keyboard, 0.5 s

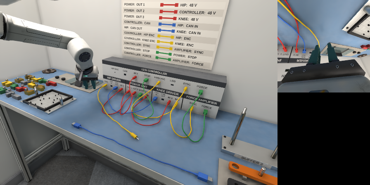R -229 322 720, -5 86 51, -99 0 -10, 27. Base. Camera 407, 2 44 90, 100 -4 0

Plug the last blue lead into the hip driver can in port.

> a1 r2 s78 q20
